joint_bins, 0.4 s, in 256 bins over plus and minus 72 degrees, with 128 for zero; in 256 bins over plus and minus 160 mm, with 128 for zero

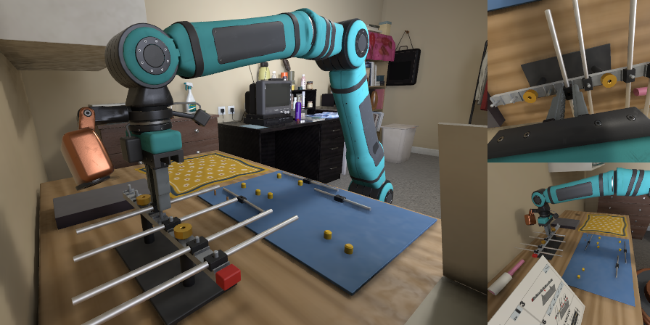R joints 11 25 76 0 79 0, 884 -164 127, 0 1 -100, 19 98 0, 15. Base. Camera 1112 200 303, -75 -60 -27, -62 79 -3

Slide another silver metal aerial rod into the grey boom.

128 128 129 128 127 128 0 128 128 128
